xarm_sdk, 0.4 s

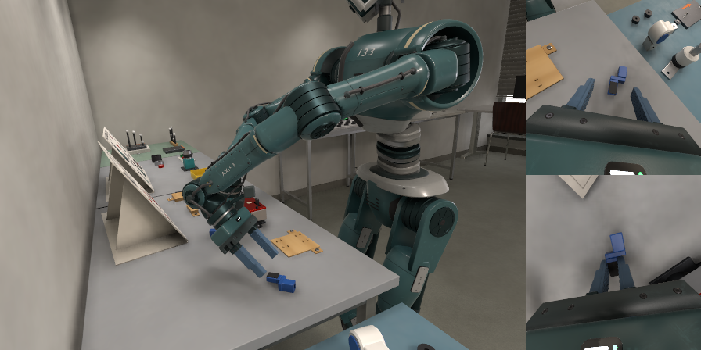R 506 -28 15, 17 -5 -98, -31 -95 0, 17. L 448 207 50, -56 42 -71, 60 80 0, 66. Base. Camera 584 782 421, -23 -93 -28, -96 26 -7
right.set_servo_cartesian([505.5, -27.9, 15.1, -179.9, -10.0, -18.2])
right.set_gripper_position(129)
left.set_servo_cartesian([447.9, 207.5, 50.3, -180.0, -44.5, 143.4])
left.set_gripper_position(509)
base.move(0.0, 0.0, 0.0)

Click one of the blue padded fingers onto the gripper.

right.set_servo_cartesian([504.7, -30.0, 35.8, -177.8, -9.0, -19.8])
right.set_gripper_position(1)
left.set_servo_cartesian([447.8, 207.4, 50.5, -180.0, -44.5, 143.4])
